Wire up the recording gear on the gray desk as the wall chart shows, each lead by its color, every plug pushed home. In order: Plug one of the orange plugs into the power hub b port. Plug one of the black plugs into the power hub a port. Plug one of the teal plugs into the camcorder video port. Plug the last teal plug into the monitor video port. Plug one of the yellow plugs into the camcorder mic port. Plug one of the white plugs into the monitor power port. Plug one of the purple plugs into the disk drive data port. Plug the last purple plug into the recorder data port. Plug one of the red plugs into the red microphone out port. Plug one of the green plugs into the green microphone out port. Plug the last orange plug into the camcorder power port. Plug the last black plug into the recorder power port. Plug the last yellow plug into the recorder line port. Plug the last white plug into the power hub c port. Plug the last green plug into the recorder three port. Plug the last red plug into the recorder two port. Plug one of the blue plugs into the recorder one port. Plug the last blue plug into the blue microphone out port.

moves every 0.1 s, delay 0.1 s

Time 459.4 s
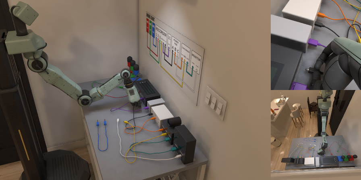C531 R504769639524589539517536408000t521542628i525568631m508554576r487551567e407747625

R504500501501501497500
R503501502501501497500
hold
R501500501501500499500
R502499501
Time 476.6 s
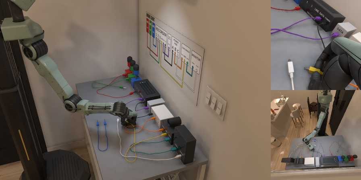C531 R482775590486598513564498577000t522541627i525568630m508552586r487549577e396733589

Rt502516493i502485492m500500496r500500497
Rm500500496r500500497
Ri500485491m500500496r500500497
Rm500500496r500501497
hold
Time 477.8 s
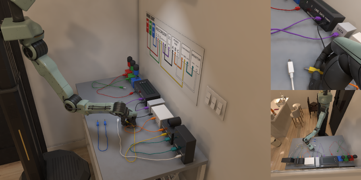C531 R482775590486598513564498577000t522542628i525567631m508554576r487551568e396733589

R500494500
R500490501
R499487502
R498485505500502501500
R497485507501505501500
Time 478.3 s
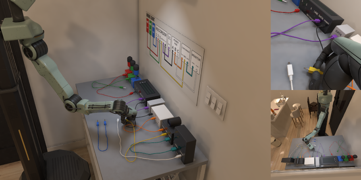C531 R482771590487598513564498577000t522542628i525567631m508554576r487552567e397733588

R496488510503509502500
R495490513504512503500
R494491515504513503500
R493492516504513503500
R493492517504513503500
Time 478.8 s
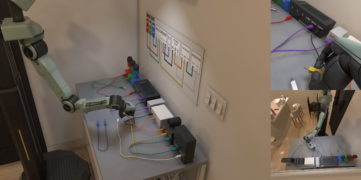C531 R480765596486597520575498566000t522542628i525567631m508554576r487552567e391736592

R494493517504513503500
R495496518503513502500
R495497518503512500500
R495498519503512500500
R496499520503512500500
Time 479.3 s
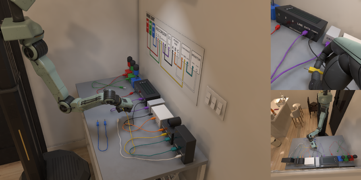C531 R476761607489595530590497542000t522542628i525567631m508554576r487552567e382741598

R497499520503511499500
R497499519502511499500
R497500519502511499500
R497500520503511499500
R497500520503511499500
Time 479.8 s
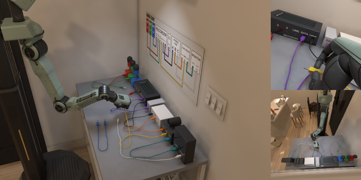C531 R475760617496593536597495523000t522542628i525567631m508554576r487552567e372745604

R497500520502511499500t504515493i503484490
R497500520502512499500
R497500520502512499500
R497500518502510499500
R497499516502508499500
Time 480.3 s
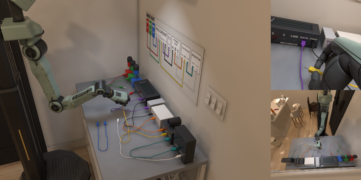C531 R474760630507591540600493498000t523542628i524567631m508554576r487552567e362748609

R498500511502506499500
R499500507501504499500
hold
hold
hold
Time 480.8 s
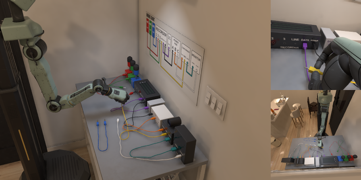C531 R473760635512590541599492488000t523542628i524567631m508554576r487552567e358748610

R501500501500502500500
R501500503500504500500
R501500505500507499500
R502501506499510498500
R503502508499512498500
